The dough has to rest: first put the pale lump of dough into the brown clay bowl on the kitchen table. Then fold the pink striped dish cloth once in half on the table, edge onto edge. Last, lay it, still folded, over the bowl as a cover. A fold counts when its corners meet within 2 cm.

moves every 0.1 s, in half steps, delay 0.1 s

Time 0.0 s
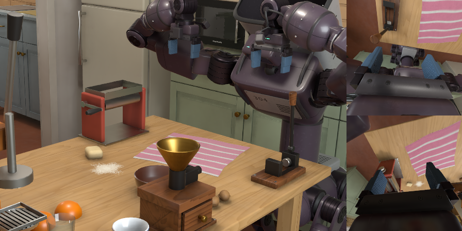C517 R510603755500600500574500433094e468594821 L575597671500600501426500567094e636580617

hold
R494502494500504500500
R487502484501508503500
R473506468502518508500
R459510449502528511500
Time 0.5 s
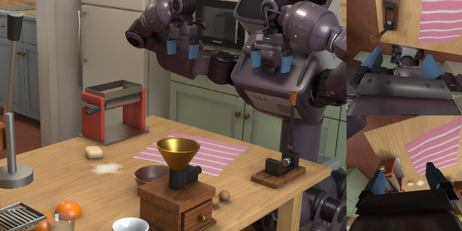C517 R507604753499600500571501430094e467595820 L575597671500600500426500567094e636580617

R453510440501532513500e476506441
R452508442503530514500e487492455
R454506446503530514500e493482467
R452510442503532514500e497478462
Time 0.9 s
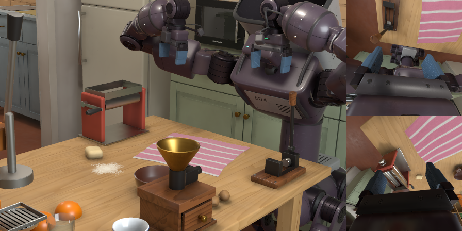C517 R497606741490599504553509416094e462595808 L575597671500600500426500567094e636580617

R441512430502538516500e498474453
R433512420502544518500e497470443
R431512416503546521500e497470436
R431514416503548521500e501468429
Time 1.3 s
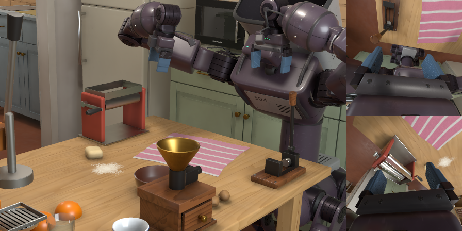C517 R484608726481597511524516404094e461590798 L575597671500600500426500567094e636580617

R429514415503548521500e503472423
R429516412503548521500e504476421
R430516413503546521500e507480416
R434522418503546521500e510486416
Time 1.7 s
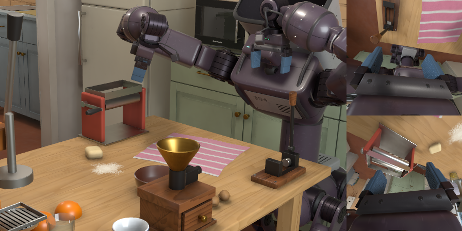C517 R469612707473593523486520403094e461584781 L575597671500600501426500567094e636580617

R440536424501548520500e510498416
R444552429502548518494e510510420
R452566439504546519500
R459576446503546521489
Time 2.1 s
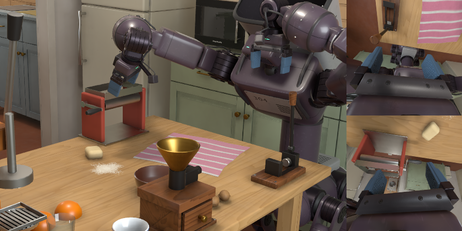C517 R456620692471588537451519415094e463583763 L575598671500600501426500567094e636580617

R461588450503548521500
R461594450504548519484
R465596451504546519500e521544418
R468590457502542518497e527534422
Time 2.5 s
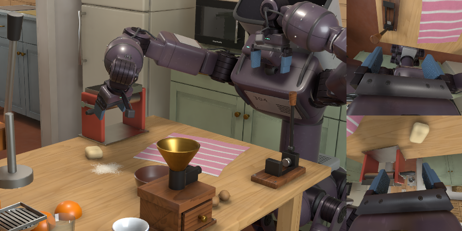C517 R448639681473582550422512439078e465592746 L575597671500600500426500567094e636580617

R469582470502536516500e524538439
R473576487499528512500e512544460
R479566503500518507500
R484548513499510504500
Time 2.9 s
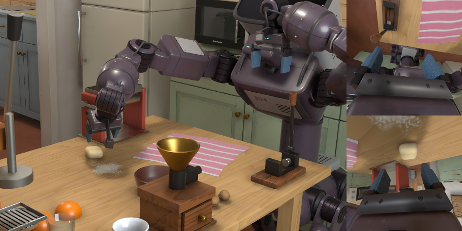C517 R442656676478579557409504460075e470601732 L575597671500600500426500567094e636580617

R490530515
R495516511
R497506505
hold
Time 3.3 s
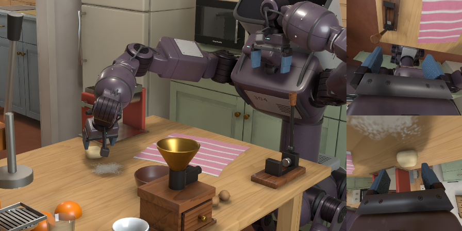C517 R440662679479579558407503462075e468604733 L575597671500600501426500567094e636580617

hold
hold
Re505488496
Re510476492
R503500499e514468486
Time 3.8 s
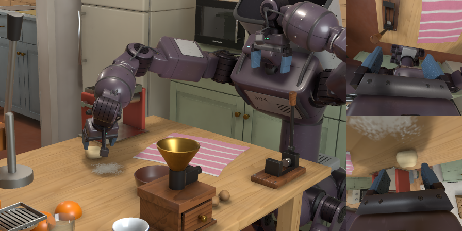C517 R440662679479579558407503462075e469604733 L575597671500600501426500567094e636580617

Re516468487
R500500500e517470485
Re518472483
Re518474483
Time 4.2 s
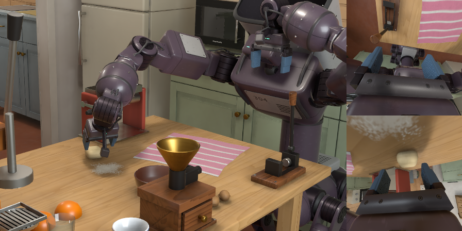C517 R440662679479579558407503462075e472597730 L575597671500600501426500567094e636580617

Re520474484
Re522474481
R500500500
hold
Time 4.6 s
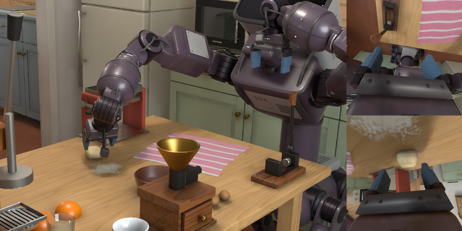C517 R440662679479579558407503462075e476591726 L575597671500600501426500567094e636580617

hold
R500500500
hold
hold
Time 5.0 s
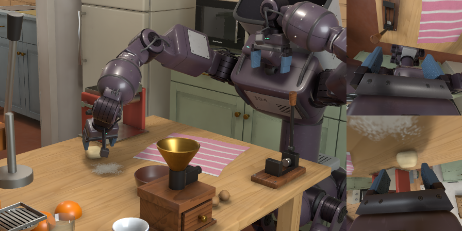C517 R440662679479579558407503462075e477591726 L575597671500600501426500567094e636580617

R497504505
R492510509
R487516516e483516511
R483522522e474524521
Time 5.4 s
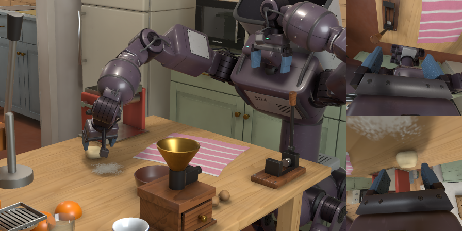C517 R439663680479579557407502462075e476591727 L575597671500600501426500567094e636580617

R481526526501500498500e472528527
R482528524e475528527
R487524520e481522521
R491518518e485516519
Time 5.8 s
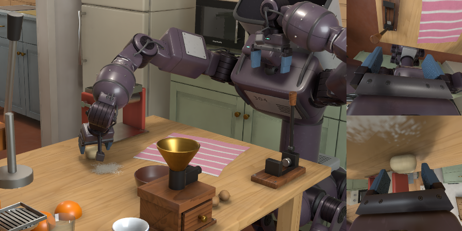C517 R435668684479579558408503462075e471597732 L575597671500600501426500567094e636580617

R495512511e490512512
R498510506e492512509
hold
hold
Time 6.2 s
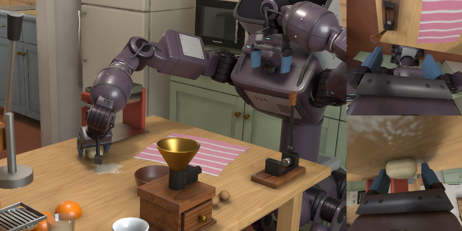C517 R434671687479579558407503462075e468600735 L575597671500600501426500567094e636580617

hold
R500500500500500500463
hold
hold
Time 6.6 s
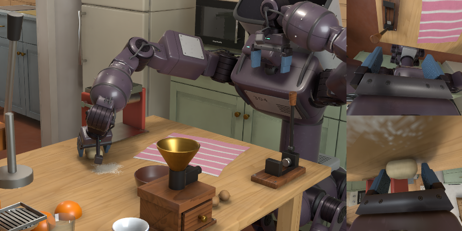C517 R434671687479579558407503462075e468600735 L575597671500600501426500567094e636580617

hold
hold
hold
hold
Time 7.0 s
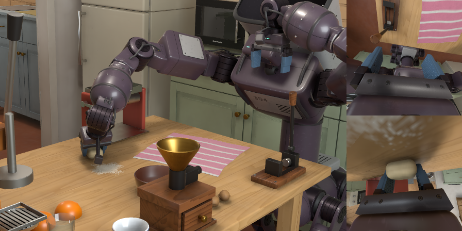C517 R434671687479579558407503462049e468600735 L575597671500600501426500567094e636580617

hold
hold
hold
R501494496
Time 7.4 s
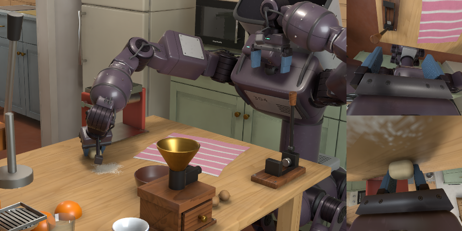C517 R434671687479579558407503462041e468600735 L575597671500600501426500567094e636580617

R503488492
R507474483500494500500
R509462475500486500500
R512448464500474500500
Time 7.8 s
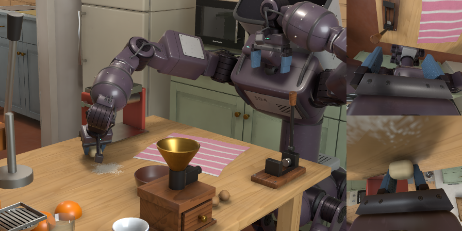C517 R434669685478579558408503461040e469599734 L575597671500600501426500567094e636580617

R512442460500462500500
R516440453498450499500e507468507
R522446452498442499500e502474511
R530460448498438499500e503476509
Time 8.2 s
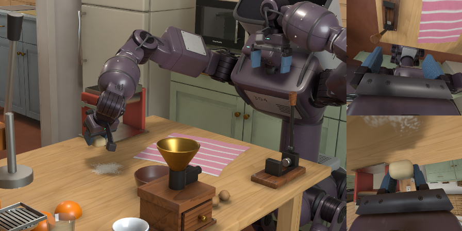C517 R437657677464579549422503437040e471592733 L575597671500600501426500567094e636580617

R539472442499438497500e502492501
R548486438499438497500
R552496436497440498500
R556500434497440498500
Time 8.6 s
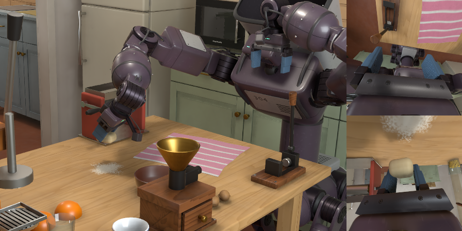C517 R445650664447580528459504409041e472589734 L575597671500600501426500567094e636580617

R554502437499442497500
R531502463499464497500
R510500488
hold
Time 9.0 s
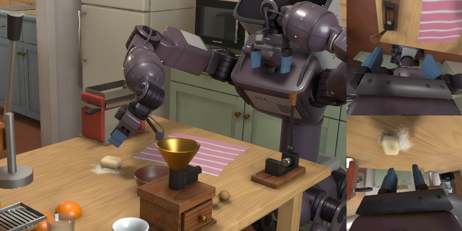C517 R455650652441581505496504400038e474589732 L575597671500600501426500567094e636580617

R500502500
R499502502500502500505
R501506506499508497500
R502512511497516493518
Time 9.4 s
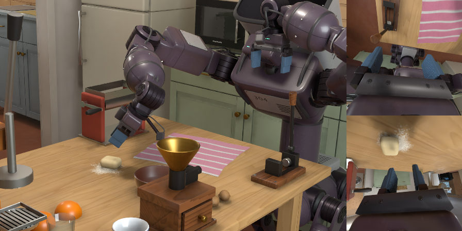C517 R455650652442581505496503400038e474589732 L575597671500600501426500567094e636580617

R502524518495528489500
R500532526493536486518
R498540528494540484500
R494544527496536485505
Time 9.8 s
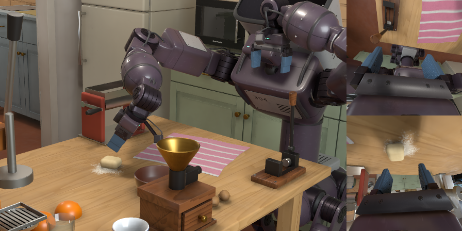C517 R456655656449585512477501403068e472592733 L575597671500600501426500567094e636580617

R490548522495526489500
R486548517497516493500
R485544512499508497500
R486536507
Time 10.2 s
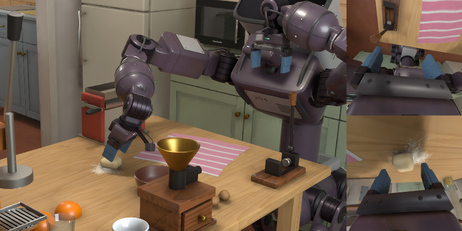C517 R454665661460590519458500409073e469598734 L575597671500600501426500567094e636580617

R487530506
R489520505
R495512504
R497508501500500500460
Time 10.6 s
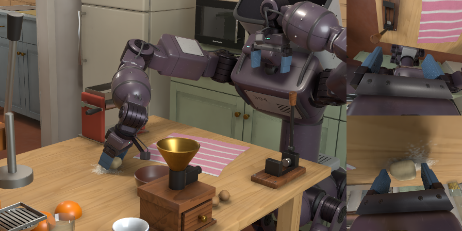C517 R451672662460590519457500410073e468601734 L575597671500600501426500567094e636580617

R498504499500500500460
R500500500500500500460
hold
R500498500500500500465
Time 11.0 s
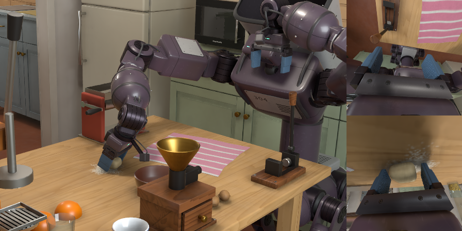C517 R451673662460590519457500410067e468602734 L575597671500600501426500567094e636580617

hold
R500502500
hold
hold
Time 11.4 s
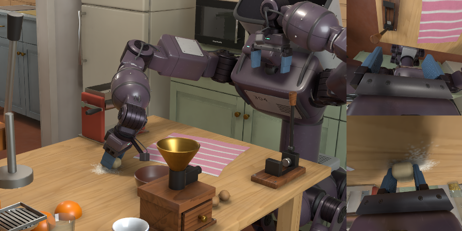C517 R451672662460590519457500410039e468602734 L575597671500600501426500567094e636580617

hold
hold
R500494500500500500495
R500484500500498500500
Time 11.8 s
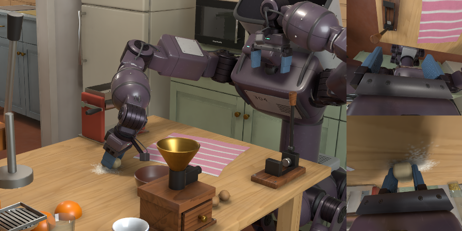C517 R451672662460590519457500410036e468602734 L575597671500600501426500567094e636580617

R502468497500494500500e503476507
R506456494499488502500
R512442486499476502500
R519438479499464502500
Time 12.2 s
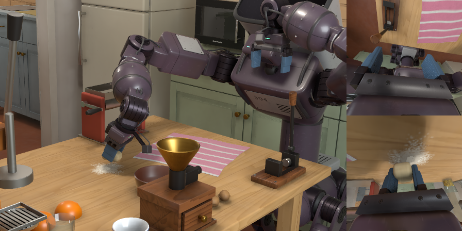C517 R452665661458590516463500407035e469598736 L575597671500600501426500567094e636580617

R529442467498452503500
R539452456498444503500
R545468446499442504500
R551482438498440503500e516488479
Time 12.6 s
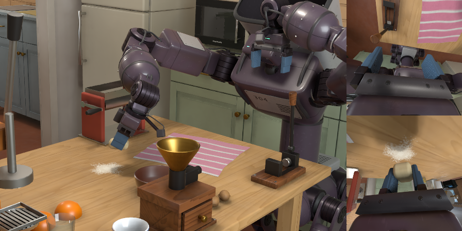C517 R458653653454589499500498400035e469592737 L575597671500600501426500567094e636580617

R556492434498440503500
R556494434498440503500
R557500432498440503500
R558500430498440503500
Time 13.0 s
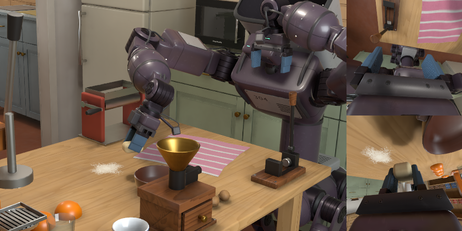C517 R470652639457587478543498410035e473591732 L575597671500600500426500567094e636580618

R560498432498440503500
R560496434496442502500e519506472
R553500442496448502500
R546500449498456503500
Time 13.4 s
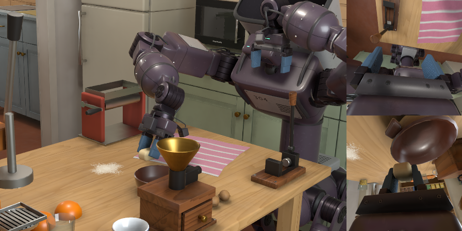C517 R483651624468586459578499437035e477593725 L575597671500600500426500567094e636580618

R533500464499468502500
R520496477497480501500
R509498489497490501500
R502500497500496500500
